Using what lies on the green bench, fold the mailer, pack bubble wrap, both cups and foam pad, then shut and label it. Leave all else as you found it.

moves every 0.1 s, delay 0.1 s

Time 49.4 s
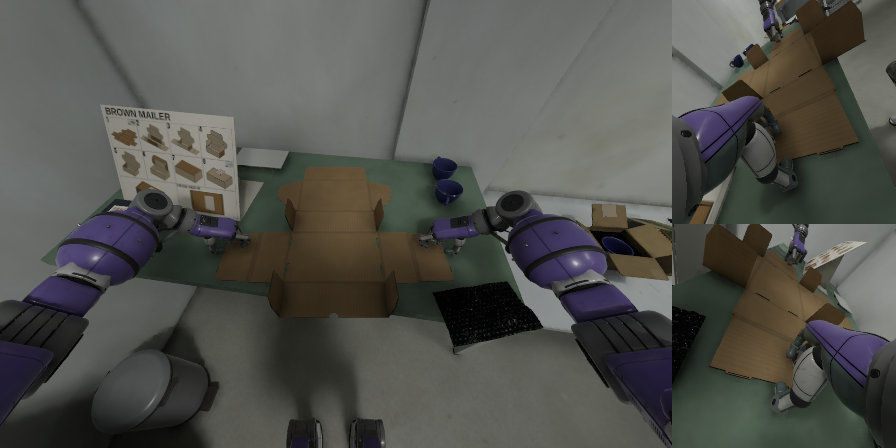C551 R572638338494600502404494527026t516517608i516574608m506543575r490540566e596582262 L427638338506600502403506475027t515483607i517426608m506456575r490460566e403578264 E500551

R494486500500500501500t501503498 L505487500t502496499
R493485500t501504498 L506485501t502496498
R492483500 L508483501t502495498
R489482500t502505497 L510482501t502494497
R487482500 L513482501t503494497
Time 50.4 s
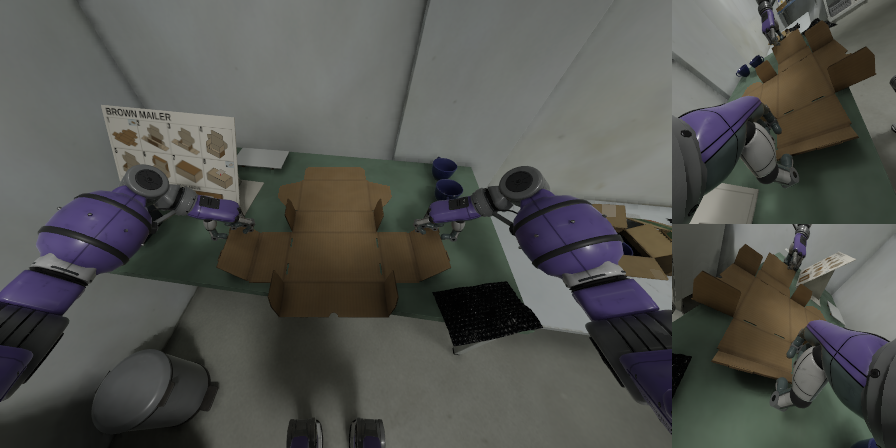C551 R563621338494600502404494527021t517522604i516574608m506543575r490540566e598580262 L435621339506600502403506475023t518479605i517426608m506456575r490460566e399575263 E500551

R521508500500500502500 L478506500500500498500t501497500
R529508500502500507500t500499501 L470507501501500493500t500499501
R527504499503500511500t498497502 L474504501503500488500t498503502
R518504499503500510500t497497502 L483504500503500490500t498504502
R509502500502500505500t498498501 L491502499502500495500
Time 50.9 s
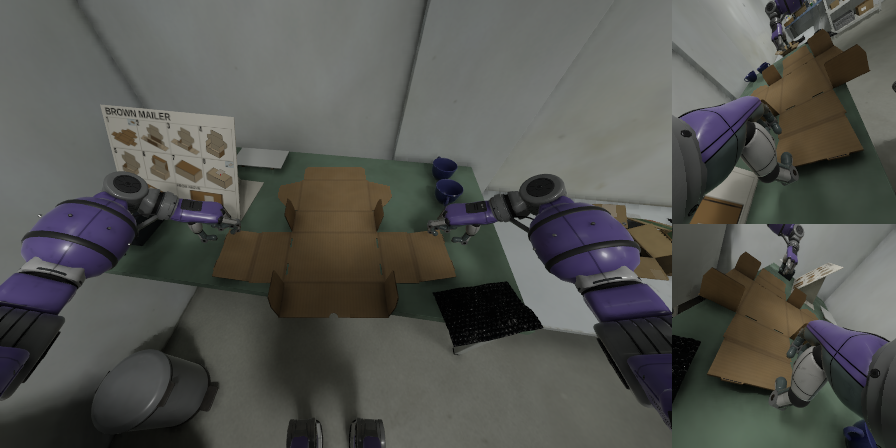C551 R574624338482598505405481526023t517521606i516574608m506543575r490540566e600579260 L425624339519598505405519475023t517478606i517426608m506456575r490460566e399575262 E500551

hold
Lt500501500
hold
hold
R500500501500500501500 L518488500499500502500
L537478499499500504500
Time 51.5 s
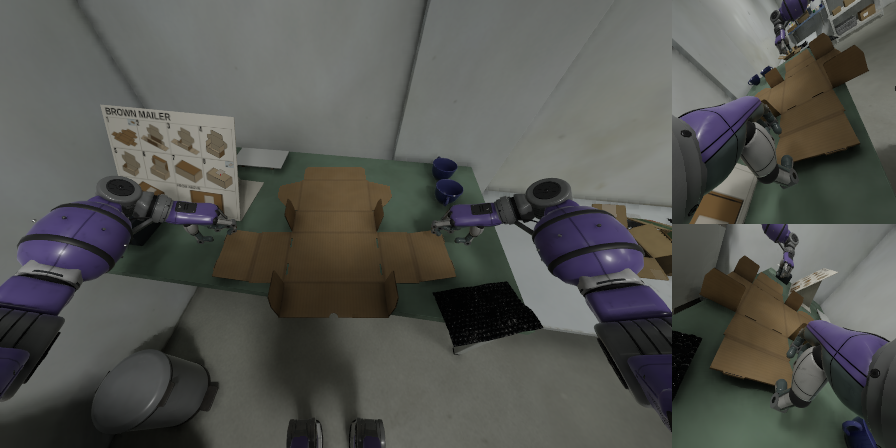C551 R575624338481598506405480526024t516520606i516574608m506543575r490540566e600579260 L424624339520598505405520475024t517480607i517426608m506456575r490460566e399575262 E500551

L550481498499500505500
L553492498498499505500e506504504
L555498499498500504500
L553499500499500504500
L553500499499500504500
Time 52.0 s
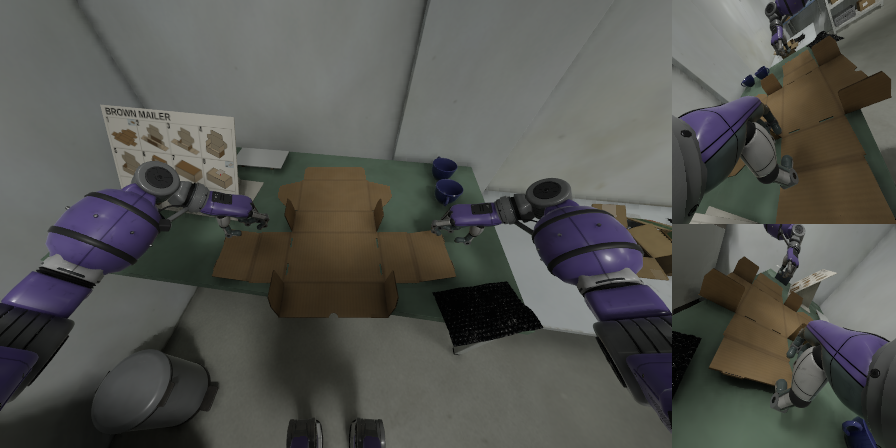C551 R575624338480598506406479526024t516520606i516574608m506543575r490540566e600579260 L450618338511599503404511475024t517480607i517426608m506456575r490460566e403578264 E500551

R500503499 L554501498499500505500
R500519498501500504500 L554501499499500505500
R500533498502500509500 L553503499499500505500
R498530499502500509500 L546514500499500504500
R496517501502500506500 L538527500499500504500
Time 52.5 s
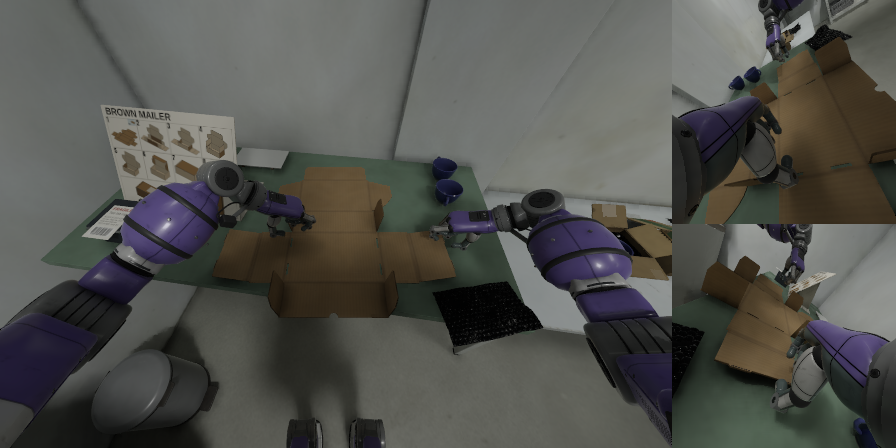C551 R574633337472596507408471525024t516520606i516574608m506543575r490540566e595582262 L478619337501600500403501474024t517480607i517426608m506456575r490460566e416582273 E500551

R491507501501500503500 L522542500
R486502500501500502500 L509548500
R484499500501500503500 L500538500
R485495500501500504500 L498522500
R488490500501500504500 L499511500
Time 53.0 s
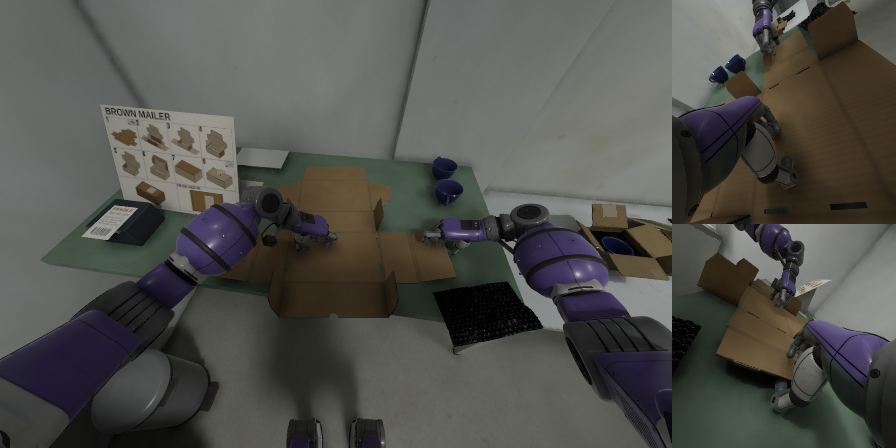C551 R568635338465593509410464524024t516520606i516574608m506543575r490540566e593585261 L486638338498600499403498474024t517480607i517426608m506456575r490460566e424587272 E500551

R492485500501500503500 L500506500
R494481500
R494478500500500502500 Li499499501
R490473500501500504500
R486466500501500505500 Li499498502
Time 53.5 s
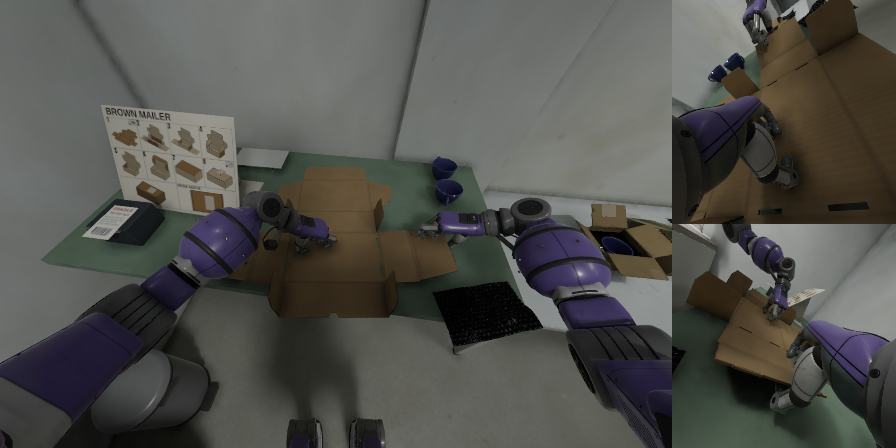C551 R564626338461592511412460524024t516520606i516574608m506543575r490540566e594585259 L486639338499600500403499474024t517480606i517427606m506456575r490460566e424587273 E500551

R482463501501500505500e506498496
R478463501501500504500 Lt499500500
R472467501501500503500
R467470500 Li499497503
R462474500
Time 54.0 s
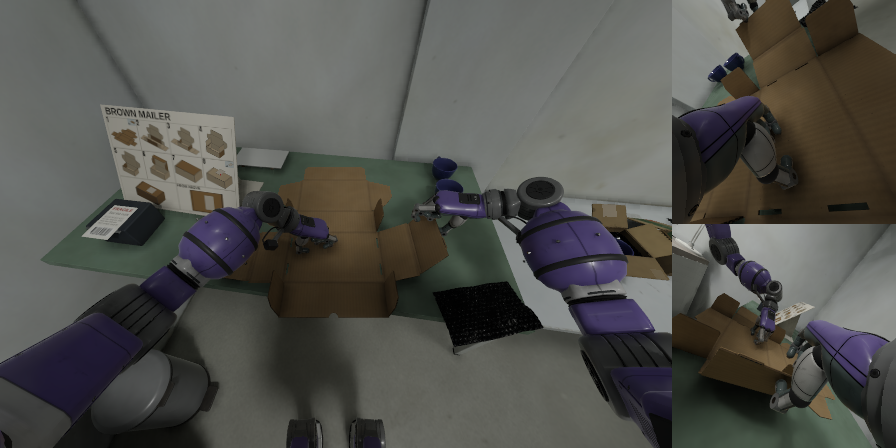C551 R552607338455589513415454523024t516519607i516574608m506543575r490540566e596585257 L486639338499600500403499474023t516480606i517427606m506456575r490460566e424587272 E500551

R460480501 Li499496503
R459485501 Lt500500501
R458489501
R457494501 Li499495504
R456499501
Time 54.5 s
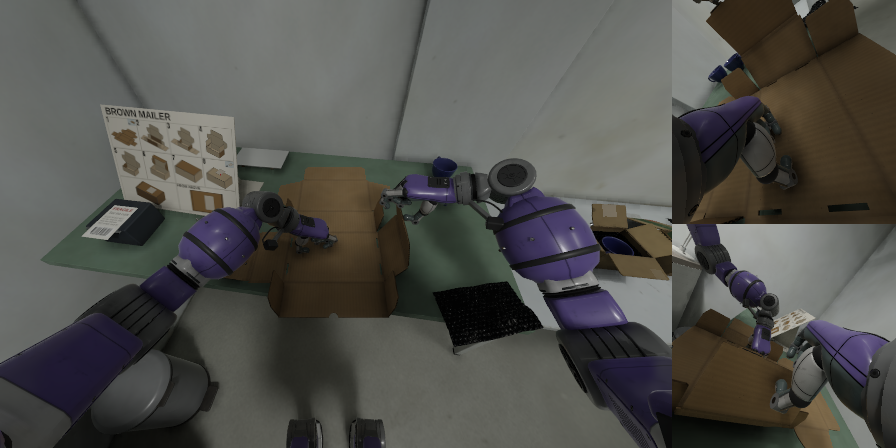C551 R532599338455589512415454523024t516519606i516574608m506543575r490540566e591587261 L486639338499600500403499474023t516480606i517427607m506456575r490460566e424587272 E500551

R457505500
R461508500t501501499 Lt501500500i499494503
R477506500 Li498494503
hold
Lt501501500i498494504
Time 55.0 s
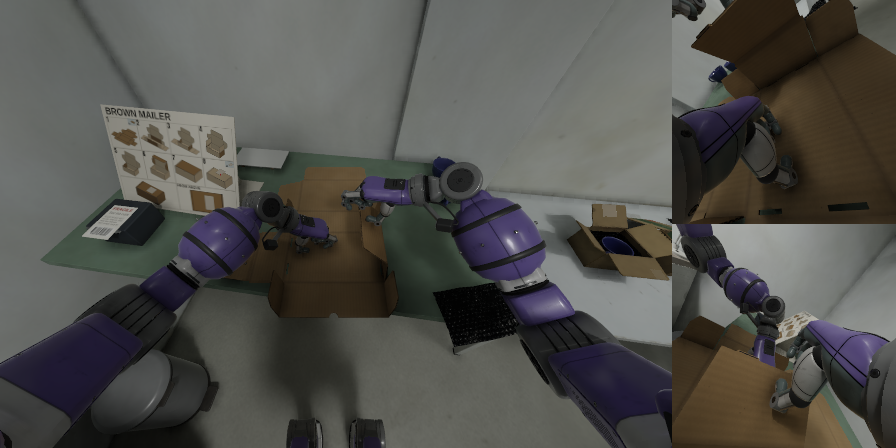C551 R512600338455589512415453523023t517520606i516574608m506543575r490540566e582590264 L487639338500600500403500474023t516480607i517427607m506456575r490460566e424587272 E500551

R500501501t500500501
R500498501 L498503500t500501500i498493504
R499484501499500498500 L498493500t499500500
R499471501499500495500 L498480500
R500479501498500491500 L498462501501500498500i500498500
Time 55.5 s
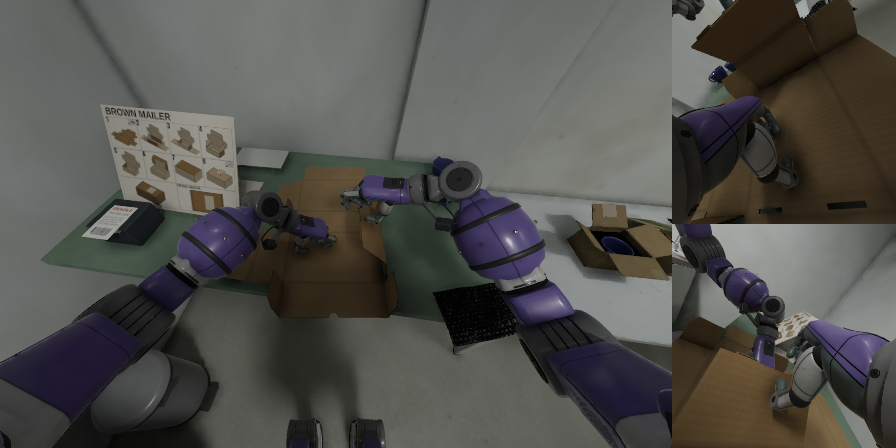C551 R512598338456589512414454524023t517520606i516574608m506543575r490540566e582589265 L486638338499600500403499474026t517481607i516423610m506456575r490460566e424587272 E500551

R502498500496500487500t500499500 L493452500502500494500i501504497
R500519500495500485500 L478460500502500493500i501505497
R498533501496500484500t500499500 L463473500501500493500
R497542501496500484500 L452486501501500492500
R497542501496500484500 L447495501501500492500
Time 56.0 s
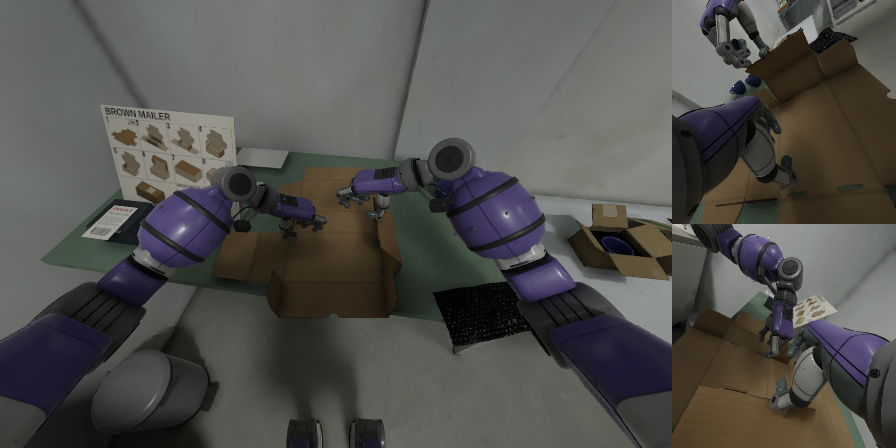C551 R513602338480598506406480526024t517520606i516574608m506543575r490540566e582584273 L475618338509600503404510474025t516480607i516425608m506456575r490460566e411582269 E500551

R497542501496500485500 L445500501502500492500
R498539501497500487500 L445501500502500492500
R499541500498500492500t499500500 L444502500502500492500
R500540499499500497500 L445502500501500493500
R501541500 L447504500501500493500
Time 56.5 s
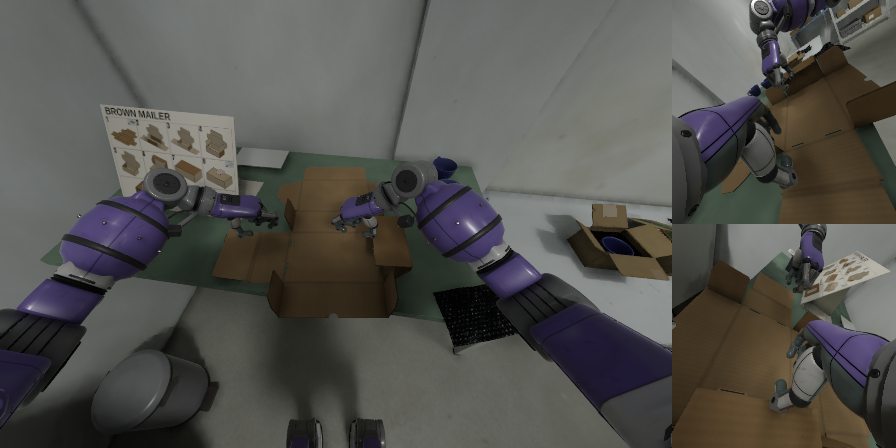C551 R513624338502600499404502526024t517519606i516574608m506543575r490540566e576586274 L447617338524597507407525475025t516480607i516425608m506456575r490460566e401579260 E500551

R501539500 L449508500502500493500
R500529500 L454519499
R500517500 L462530499
R500509500 L480535500499500503500
R500506500 L498535501499500504500
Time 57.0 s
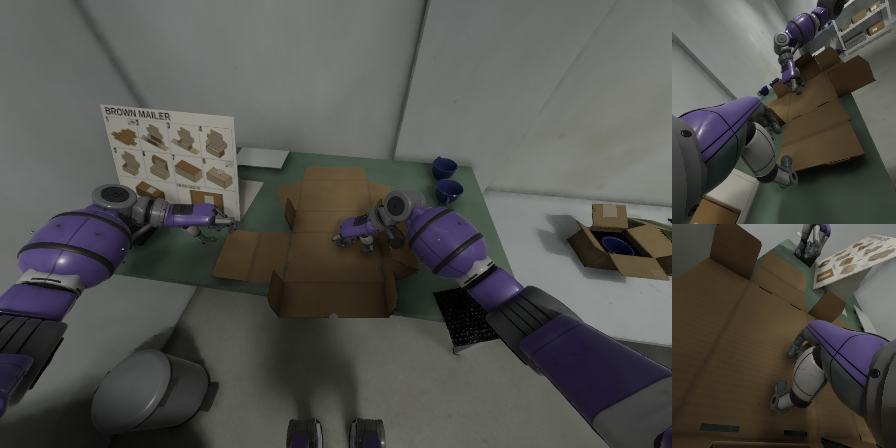C551 R513639338502600499404502526024t516520606i517574607m506543575r490540566e574589272 L423627338532594509409533476025t516480607i516425608m506456575r490460566e401578262 E500551

L505527501499500502500
L505515501500500499500
Ri500501502 L509507501501500497500
Rt501500501 L515502501501500497500
Ri500502503 L517498501501500497500
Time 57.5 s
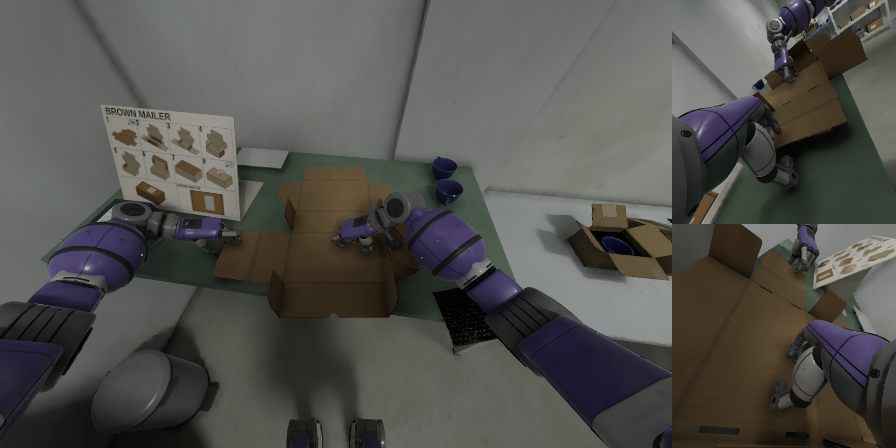C551 R513639338502600500404501527024t516520606i517573606m506543575r490540566e574589272 L427636338533594509409534476025t516480607i516425608m506456575r490460566e405581264 E500551

R501505499i499502503 L516495500501500497500t501500500e499502495
Ri499502503 L512490500501500497500e497500495
Ri499502503 L507485501501500497500e496499496
L506482501500500497500
Ri499503503 L506479502500500497500
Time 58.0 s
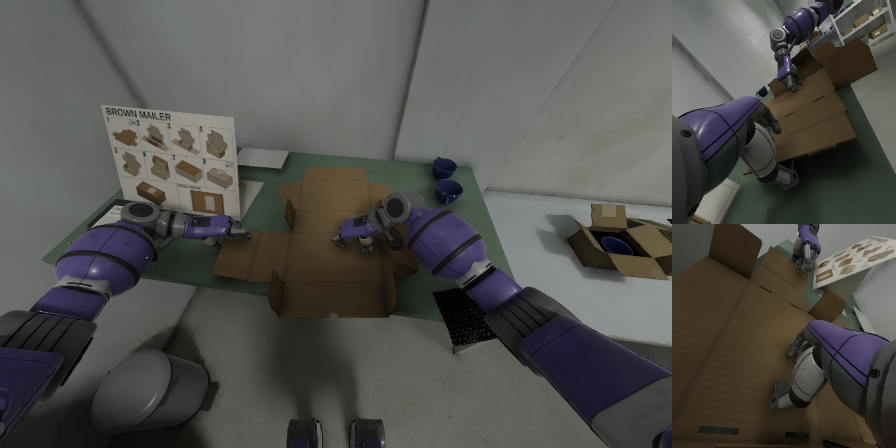C551 R512639338501600500404501527023t516520607i517573607m506543575r490540566e573589272 L433632339537592510411539476025t517481607i516425608m506456575r490460566e404581262 E500551

L510472501501500496500
Ri499504504 L514466500501500496500t499499500
L519464500501500495500
L523465501501500495500t499499499
L528468500
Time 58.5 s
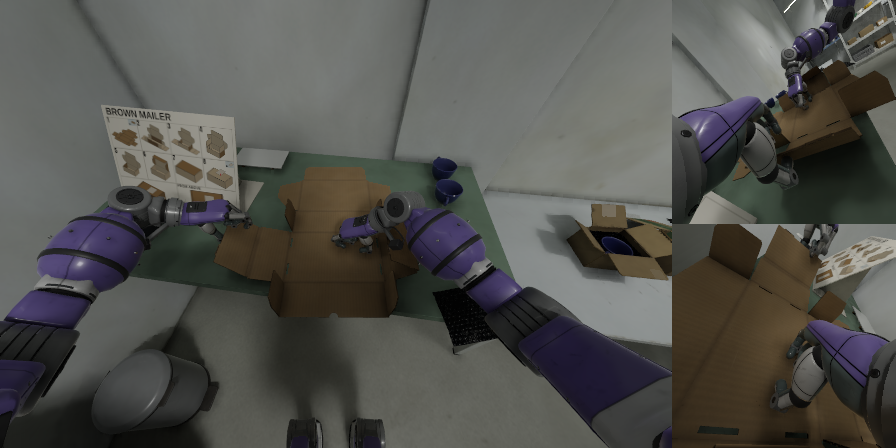C551 R512639338501600500404501527023t517520607i517573607m506543575r490540566e574589272 L439617339543590512414545477025t516481607i516425608m506456575r490460566e402581259 E500551

Rt500500499i499505504 L533470499
L536474499
Ri499506504 L538479500e502500505
L541483501t501499500
L542488502
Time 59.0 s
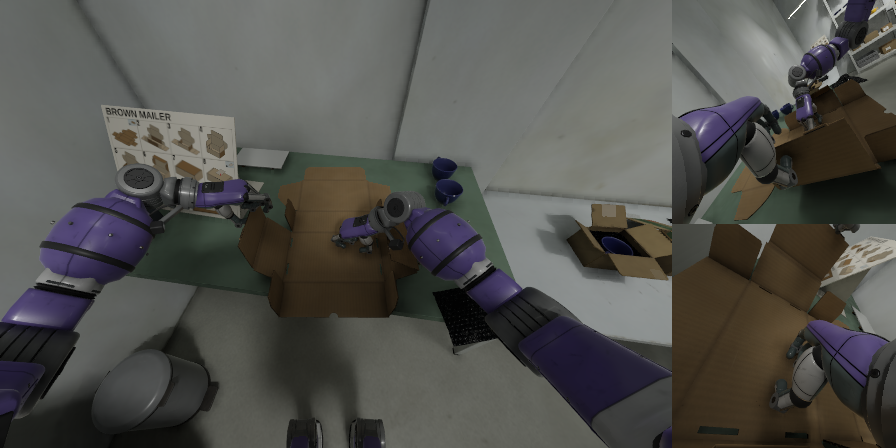C551 R512639338501600500404501527023t517520606i517573607m506543575r490540566e574589272 L459601338545589512414546477025t516480606i516425608m506456575r490460566e402580260 E500551

Rt500500501 L544493502
Ri499507504 L545497501
L543504500
Ri498507504 L539508499
L524507500
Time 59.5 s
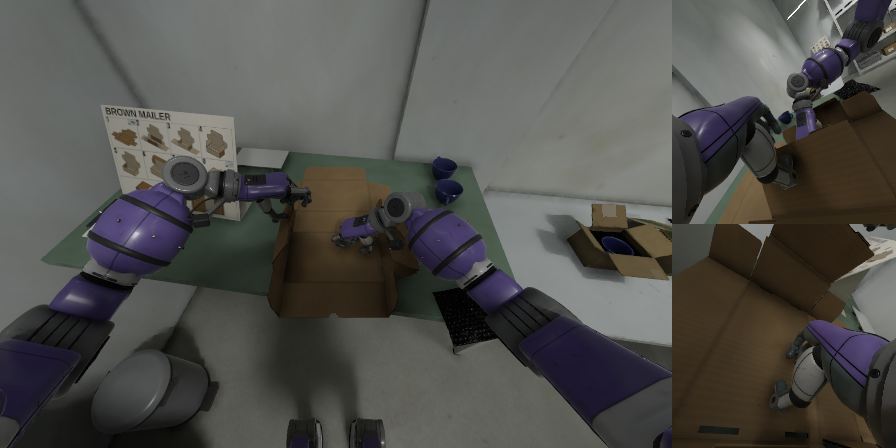C551 R512639338501600500404501527023t517520607i517573607m506543575r490540566e574589272 L482599338545589512415547477024t516480606i516425608m506456575r490460566e411585265 E500551

Ri498507504 L509503501
hold
Ri498508504
hold
hold
R501506500
